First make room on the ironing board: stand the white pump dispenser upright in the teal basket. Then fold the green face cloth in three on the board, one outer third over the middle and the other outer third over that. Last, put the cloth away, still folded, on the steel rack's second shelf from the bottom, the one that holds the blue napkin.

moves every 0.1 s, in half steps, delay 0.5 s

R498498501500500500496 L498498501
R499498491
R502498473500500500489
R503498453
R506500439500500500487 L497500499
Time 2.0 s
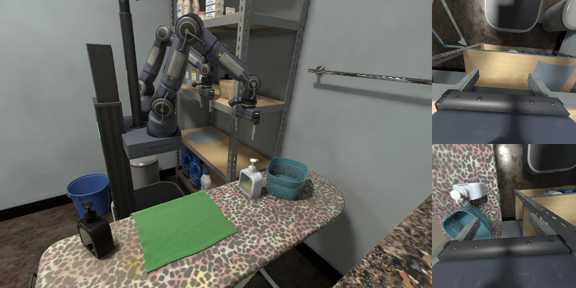C524 R538587471500600500447500585110e475481465 L489581561500600500447500585110e426481583

R507502434
R507504429499500498491
R506506432
R507508436499500498492
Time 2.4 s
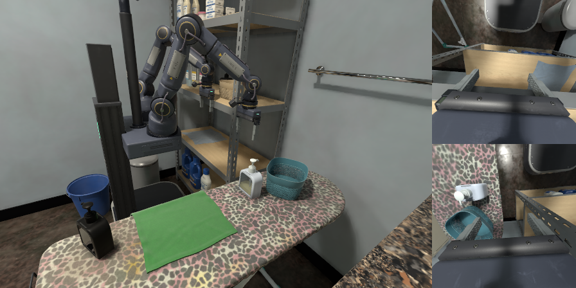C524 R539587465500600500447499585099e475482464 L489581561500600500447500585110e426481583

R508514445500500500500
R505518449500500500495
R505528459
R503540467
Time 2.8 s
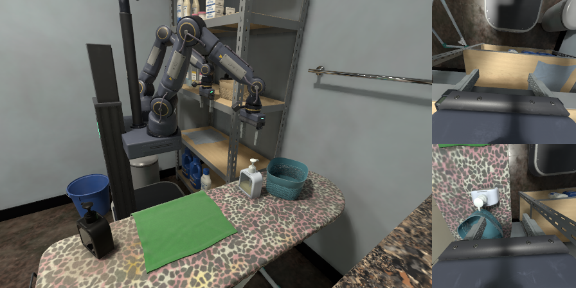C524 R541588451500600500447500585081e478483462 L489581561500600500447500585110e426481583

R501544476
R501540483
R501526490
R500510496499500498503
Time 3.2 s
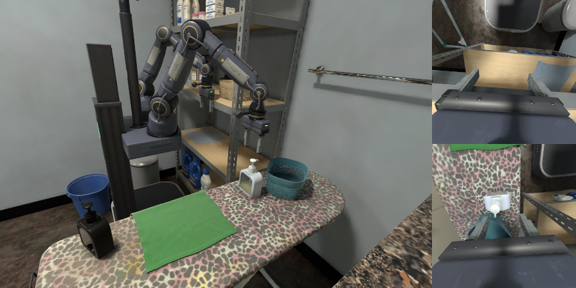C524 R543592440500600501447499585068e482487460 L489581561500600500447500585110e426481583

hold
hold
R498498501500500500495
hold
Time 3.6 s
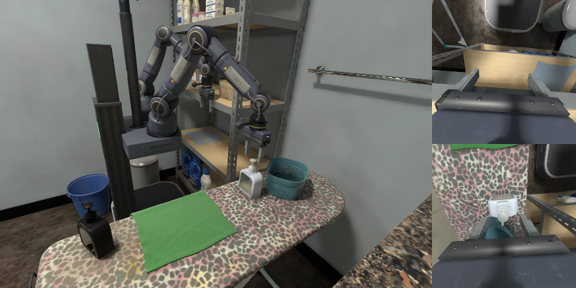C524 R544600437500600501447499585068e487490458 L489581561500600500447500585110e426481583

hold
R498498501500500500505
hold
hold
hold
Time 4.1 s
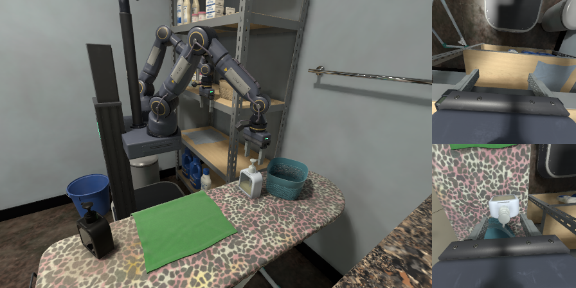C524 R544601436500600500447500585071e488491458 L489581561500600500447500585110e426481583

R497496502
R496496500
R496496500
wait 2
R498504501500500500503
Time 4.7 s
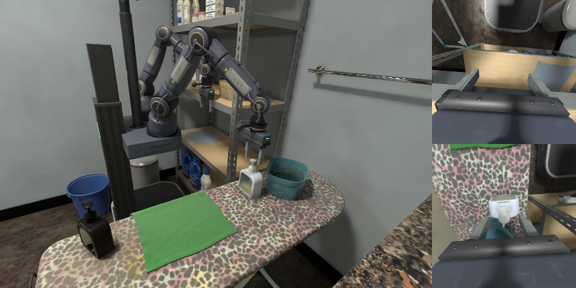C524 R544601436500600500447500585066e488491458 L489581561500600500447500585110e426481583

R498512501500500500496
R498518501
R497524502500500500493
R497528502
R498530501502500499488
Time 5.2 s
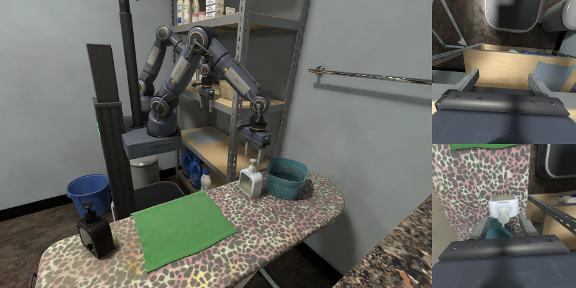C524 R544601436500600500447500585066e487491458 L489581561500600500447500585110e426481583

R498528501
R496528500
R497522502
R498516501
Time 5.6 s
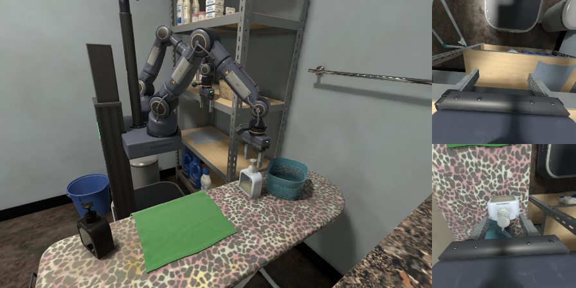C524 R544605437500600500447499585061e489492457 L489581561500600500447500585110e426481583

hold
hold
hold
R497498499500500500460
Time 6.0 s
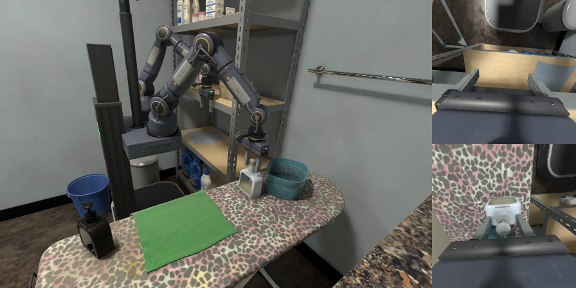C524 R544612437500600501447499585056e493496456 L489581561500600500447500585110e426481583

R497498499500500500460
R498498501500500500460
hold
R498498501499500498460
R496498500500500500469
hold
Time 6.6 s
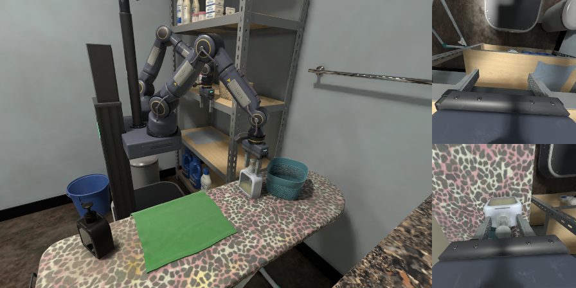C524 R544613437500600501447499585056e494497456 L489581561500600500447500585110e426481583

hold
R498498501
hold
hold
